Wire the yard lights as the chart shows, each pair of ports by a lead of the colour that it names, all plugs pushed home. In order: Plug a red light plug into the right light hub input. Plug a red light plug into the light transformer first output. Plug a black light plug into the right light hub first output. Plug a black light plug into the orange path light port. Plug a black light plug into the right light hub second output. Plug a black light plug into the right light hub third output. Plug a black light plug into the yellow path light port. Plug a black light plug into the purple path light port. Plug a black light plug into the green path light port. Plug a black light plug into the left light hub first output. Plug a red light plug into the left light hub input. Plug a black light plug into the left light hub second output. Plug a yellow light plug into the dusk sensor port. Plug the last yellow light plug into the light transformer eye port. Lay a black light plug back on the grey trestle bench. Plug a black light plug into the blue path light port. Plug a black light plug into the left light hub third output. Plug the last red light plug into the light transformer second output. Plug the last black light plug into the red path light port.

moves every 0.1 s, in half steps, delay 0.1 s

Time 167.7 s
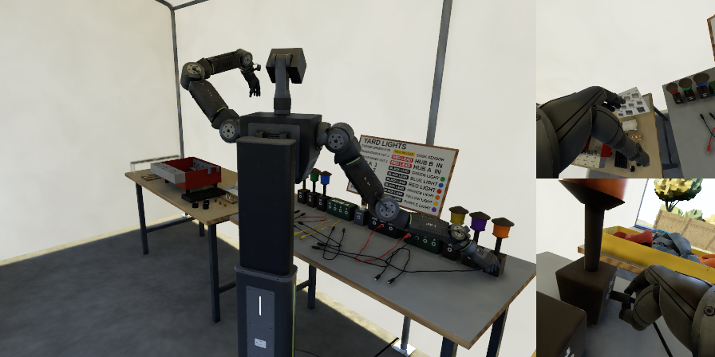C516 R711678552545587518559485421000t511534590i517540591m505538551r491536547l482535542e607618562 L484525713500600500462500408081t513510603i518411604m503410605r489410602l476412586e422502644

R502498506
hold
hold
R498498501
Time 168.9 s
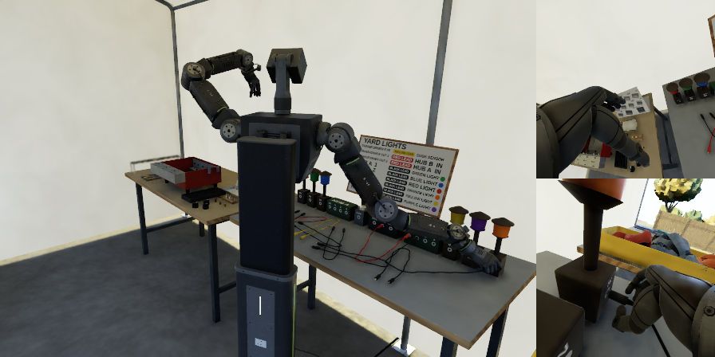C516 R711678552545588517559485421015t515520591i514557591m506537561r492534553l483533549e606619562 L484525714500600500462500408081t513510603i518411604m503410605r489410602l476412586e422502644

R497500499r500500502
R492498494
R487496492t500501500r500500501
R486494490
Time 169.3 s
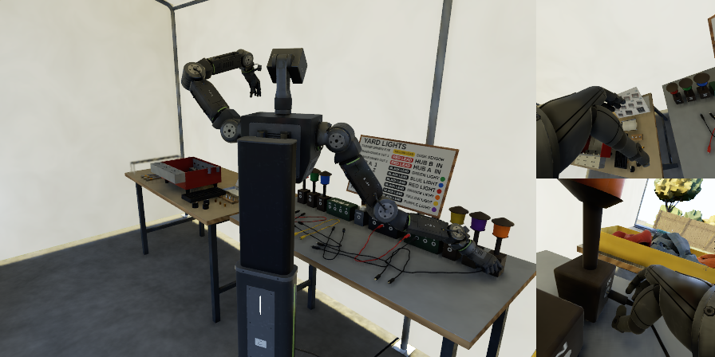C516 R710678552545588517559485421013t514521590i514557591m506536563r492534555l482533550e606619562 L485525714500600500462500408081t513510603i518411604m503410605r489410602l476412586e421502644

R489494491
R491496492
hold
hold
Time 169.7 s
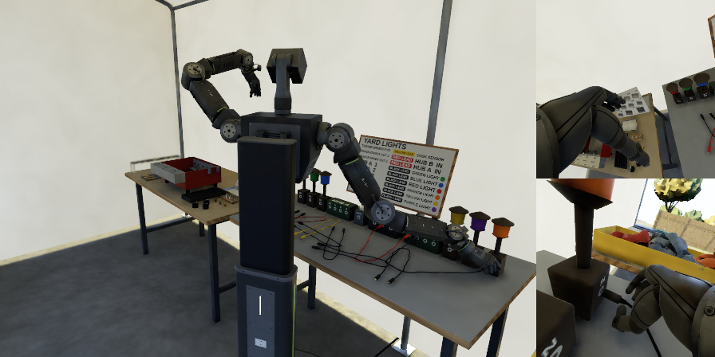C516 R708677550545588517559485421013t514522590i514557591m506536563r492534555l482533550e603620560 L485525714500600500462500408081t513510603i518411604m503410605r489410602l476412586e421502644

hold
hold
Rt500505500i500495500
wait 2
Rt500498500i501495500
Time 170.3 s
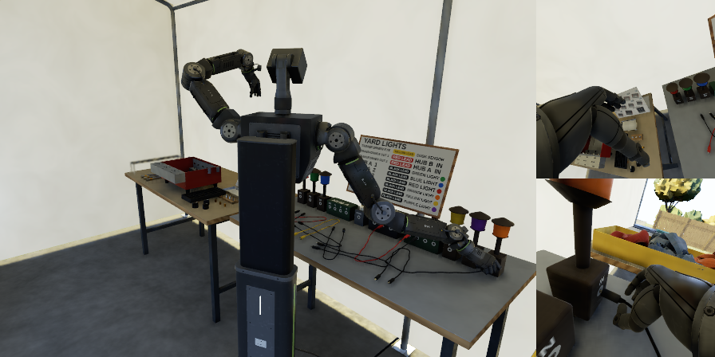C516 R708678550545588517559485421007t514525591i515553591m506536563r492534555l482533550e603620560 L485525714500600500462500408081t513510603i518411604m503410605r489410602l476412586e421502644

Rt500497500
Rt500497500i501495500
Ri500495500
Ri500495500
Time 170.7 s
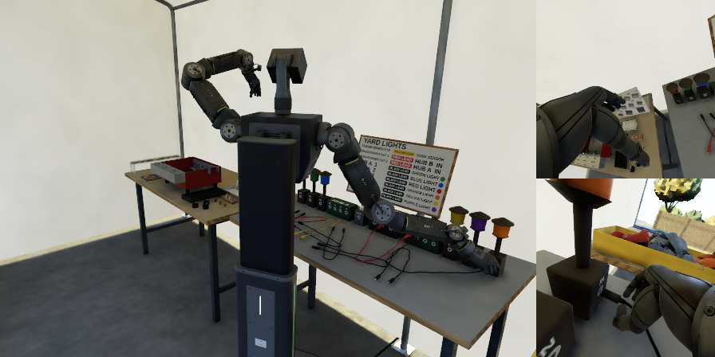C516 R708678550545588517559485421007t514522591i516547592m506536563r492534555l482533550e603620560 L485525714500600500462500408081t513510603i518411604m503410605r489410602l476412586e421502644

Ri500495500
Rt500502500i500499500
Rt501506499i501497498m500500498r500500499l500500499
Rt500505500i500498500m499500500r500500501l500500501
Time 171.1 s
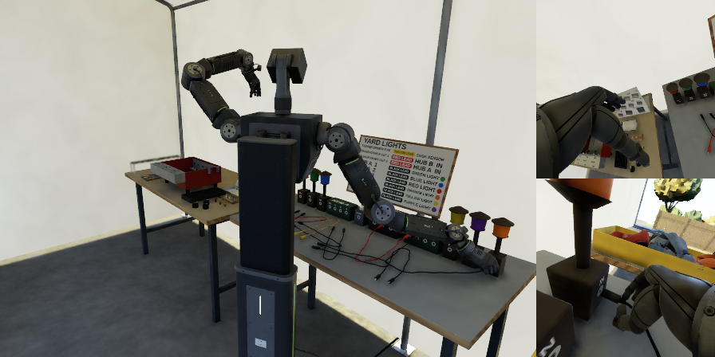C516 R708677550545588517559485421004t514523591i516544592m506536563r492534555l482533550e603620560 L485525714500600500462500408081t513510603i518411604m503410605r489410602l476412586e421502644

Rt500503500r500500501
Rt500502499i500498499m500501500r500499500l500501500
Rt501506497i501495496m500500498r500500497l500500498
Rt501511495i502490494m500500497
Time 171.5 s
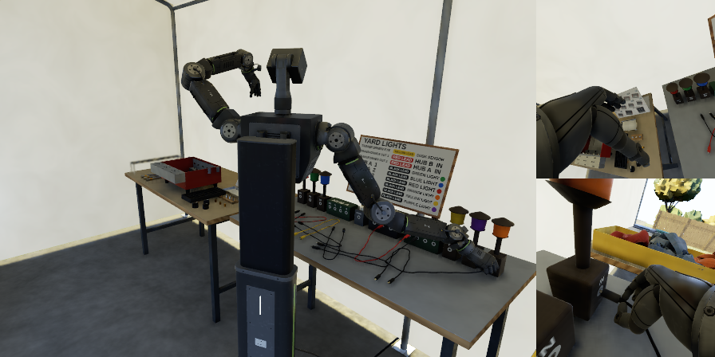C516 R708677550545588517559485421001t514526591i516543591m505537562r492534555l482533550e603620560 L485525714500600500462500408081t513510603i518411604m503410605r489410602l476412586e421502644

Rl501500498
Rm500500497r500500498l501500498
Ri502491494r500500498
R500498500t501511495m500500497r500500498l500500498
Rr500500498l500500498
hold
Rm500500498r500500498l500500498
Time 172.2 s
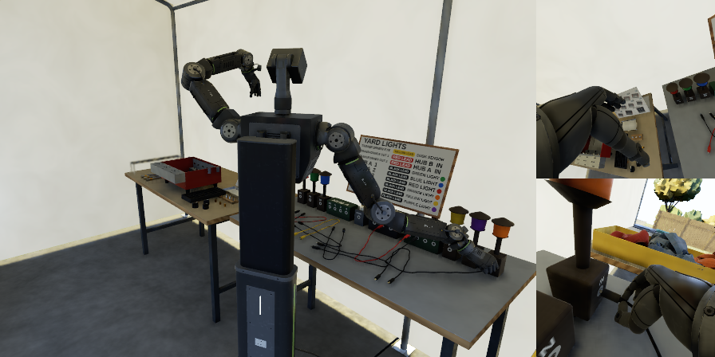C516 R708677550545588517559485421000t514528590i516541591m505536556r492534550l483533546e603620560 L485525714500600500462500408081t513510603i518411604m503410605r489410602l476412586e421502644

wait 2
Rm500501498r500501499l500501499
R503500501
R505500503
R508498504
R508498506r500501499l500501499
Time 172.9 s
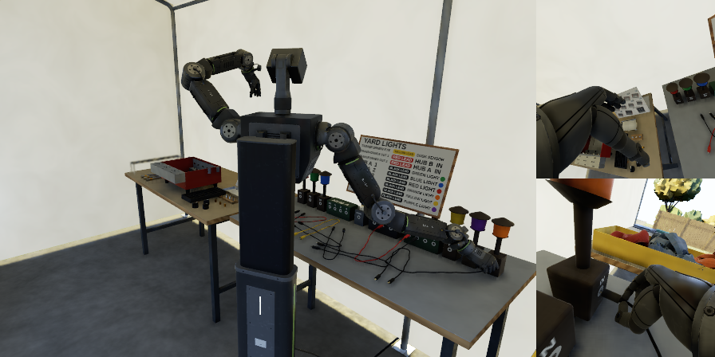C516 R709678550545588517559485421000t514528590i516541591m505538553r492534548l482534543e603620560 L484525714500600500462500408081t513510603i518411604m503410605r489410602l476412586e422502644

R509496508
R507498510
R508498512
R510498512
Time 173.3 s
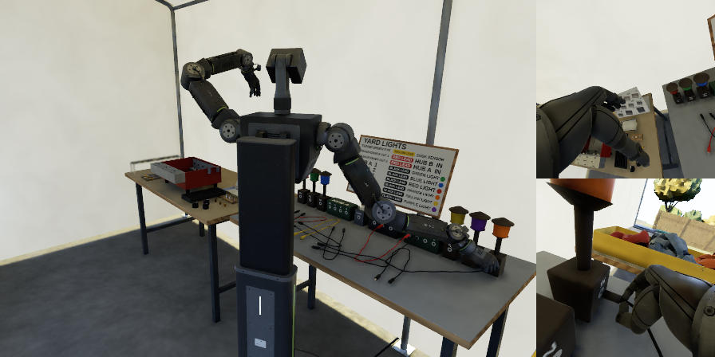C516 R709677550545588517559485421000t513528590i516542591m505538553r492535547l482535543e604620561 L484525713500600500462500408081t513510603i518411604m503410605r489410602l476412586e422502644

R511498509
R511498509
R512498511
R512496513
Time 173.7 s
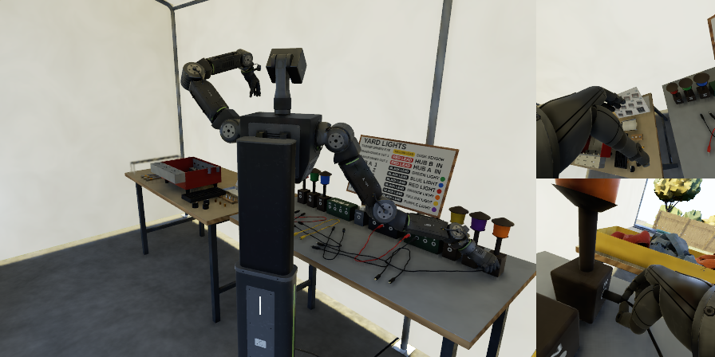C516 R710677551545588517559485421000t513528590i516542591m505538553r492535547l482535543e605619561 L484525713500600500462500408081t513510603i518411604m503410605r489410602l476412586e422502644

R515496514
R503502503500500500500
R501500504
hold
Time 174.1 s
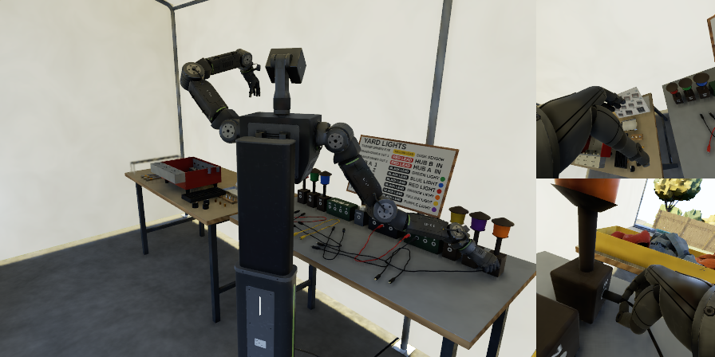C516 R710677551545588517559485421000t513528590i516542591m505538553r492535547l482535543e605619561 L484525713500600501462501408081t513510603i518411604m503410605r489410602l476412586e422502644

hold
hold
hold
hold
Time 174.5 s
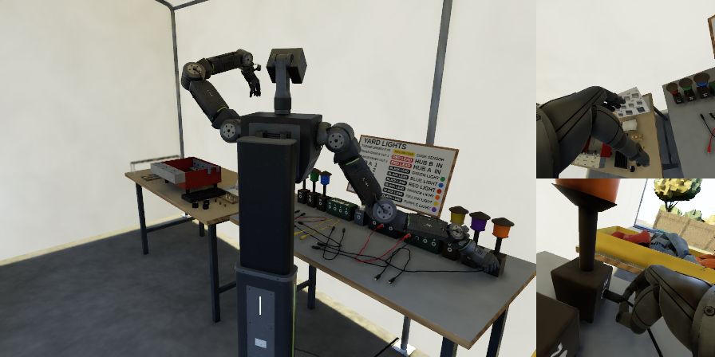C516 R710677551545588517559485421000t513528590i516542591m505538553r492535547l482535543e605619561 L484525714500600500462500408081t513510603i518411604m503410605r489410602l476412586e422502644

R499500503
R495500497
R492500496
R492498496
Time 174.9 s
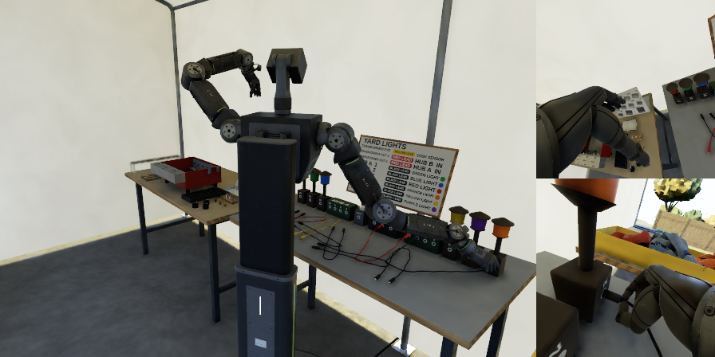C516 R710677551545588517559485421000t513528590i516542591m505538553r492535547l482535543e604620561 L485525714500600500462500408081t513510603i518411604m503410605r489410602l476412586e422502644

hold
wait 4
Rt501509496i502493495l500500501
Rt500502500i500502499m500499503r500499501l501498502
Rt500495501i499513501m500500505r500499504l501499504
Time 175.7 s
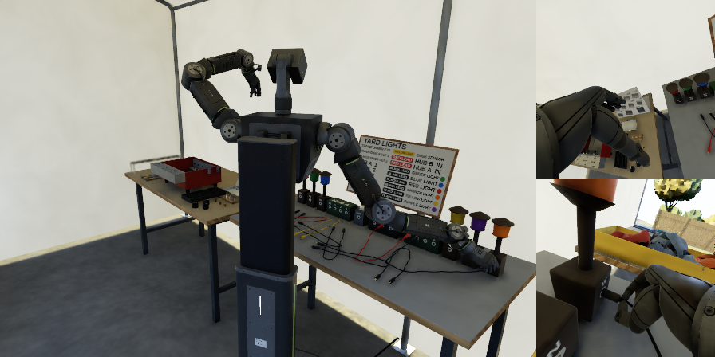C516 R709677551545588517559485421000t515528590i516542591m505537553r492535547l482535543e603620561 L485525714500600500462500408081t513510603i518411604m503410605r489410602l476412586e421502644

Rt499492500i498516500m500499506r500499507l500499506
Rt499491500i498514501r500499506l500499505
Rt500495499i499507500m500500505
Rt500499500i500502500r500500502
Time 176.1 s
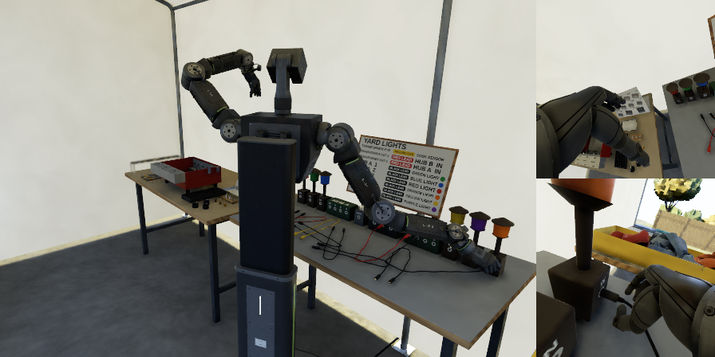C516 R709677550545588517559485421013t514521591i514557591m505536559r492534554l482533549e603620560 L484525714500600500462500408081t513510603i518411604m503410605r489410602l476412586e421502644

Rl500500501
R497492497
R494478495
R489466493
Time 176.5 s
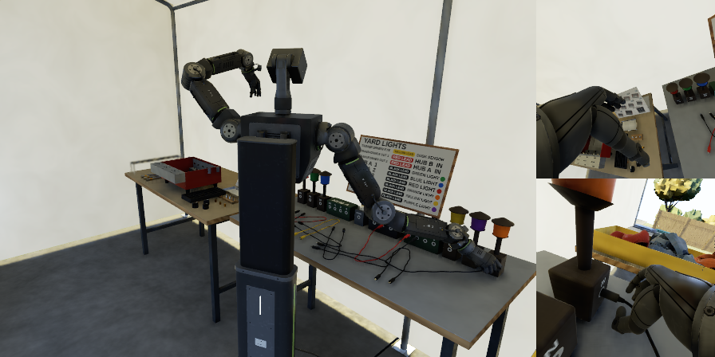C516 R709677550545588517559485421015t514520591i514559591m505537563r492534556l482533550e602621560 L485525714500600500462500408081t513510603i518411604m503410605r489410602l476412586e421502644

R484456490
R484460490
R489474493
hold
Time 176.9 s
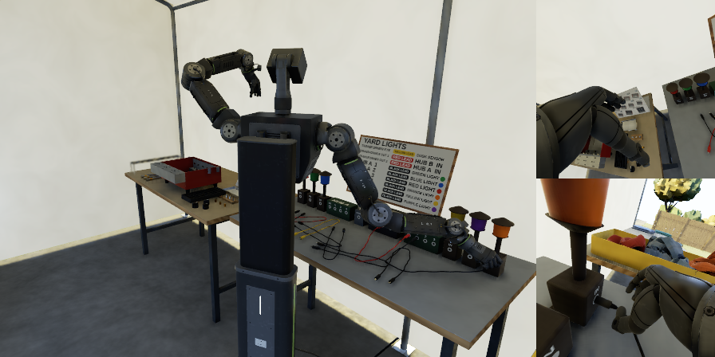C516 R707670549545588517559485421015t514520591i514559591m505537563r492534556l482533550e599622558 L485525714500600500462500408081t513510603i518411604m503410605r489410602l476412586e421502644

hold
hold
R493498498502496499500
R486496496503490501500
